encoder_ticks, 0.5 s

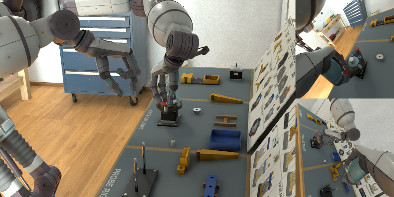R joints 85 85 -48 130 77 -52 3, 617 -335 254, 32 -7 -95, 73 65 20, 10, tips 21 36 153, 24 79 155, 9 55 93. L joints 122 6 -103 74 115 -112 -154, 681 -66 114, -1 -1 -100, 75 -66 0, 22, tips 21 -36 154, 34 -78 155, 9 -79 154. Torso joints 441. Base. Camera 950 -1467 691, -21 90 -37, 98 22 -4
3018,3019,1505,3527,2928,1454,2084,10,21,36,153,24,79,155,9,55,93,3431,2120,875,2891,3351,770,300,22,21,-36,154,34,-78,155,9,-79,154,441,0,0,2048

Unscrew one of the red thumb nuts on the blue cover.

3016,3017,1504,3527,2924,1454,2086,11,21,36,154,24,80,155,9,55,93,3423,2125,876,2872,3390,790,389,3,22,-50,150,32,-72,153,9,-73,152,443,0,0,2048
